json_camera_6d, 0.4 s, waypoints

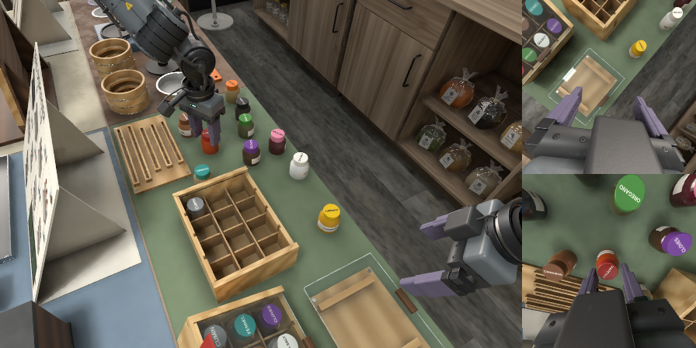R -133 -95 802, -1 64 77, 84 42 -34, 43. L 239 123 484, -37 40 84, 54 -64 54, 94. Base. Camera 1415, 1 -64 -77
{"right": {"position": [-0.133, -0.095, 0.802], "rotation": [0.535, -0.647, 0.544, 0.845, 0.416, -0.336], "gripper": 0.043}, "left": {"position": [0.239, 0.123, 0.484], "rotation": [-0.757, -0.653, -0.021, 0.540, -0.642, 0.544], "gripper": 0.094}, "base": [0.000, 0.000, 0.000]}

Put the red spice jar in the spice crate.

{"right": {"position": [-0.133, -0.098, 0.798], "rotation": [0.536, -0.646, 0.544, 0.844, 0.417, -0.337], "gripper": 0.023}, "left": {"position": [0.239, 0.122, 0.484], "rotation": [-0.757, -0.653, -0.021, 0.540, -0.642, 0.544], "gripper": 0.094}, "base": [0.000, 0.000, 0.000]}
